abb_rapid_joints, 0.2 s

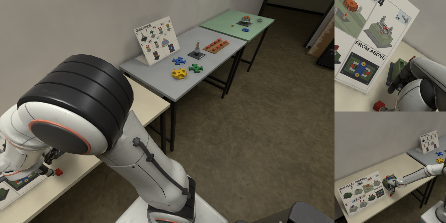R joints -32 13 124 -71 30 87, 562 227 82, 1 1 -100, 99 -16 1, 21, tips 21 37 177, 21 97 178, 9 62 105, -14 57 94, -30 55 85. Torso joints 511. Base. Camera -6 99 756, 45 -50 -74, -74 -67 0
MoveAbsJ [-31.5,13.3,123.8,-70.6,30.1,87.5], vmax, fine, tool0;
g_MoveTo 21.2;
Set_thumb [21.3,36.8,176.6];
Set_index [21.4,96.5,177.9];
Set_middle [9.2,62.0,105.2];
Set_ring [-14.4,57.4,93.6];
Set_little [-30.2,55.3,84.6];
Set_torso [511.0];
Set_base [0.0,0.0,0.0];

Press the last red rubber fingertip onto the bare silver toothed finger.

MoveAbsJ [-31.5,14.2,124.0,-72.0,29.3,89.6], vmax, fine, tool0;
Set_thumb [21.5,36.3,176.6];
Set_index [21.2,95.8,177.7];
Set_middle [9.1,62.2,105.6];
Set_ring [-14.5,57.4,93.8];
Set_little [-29.7,55.3,84.5];
Set_base [-0.1,0.0,0.0];
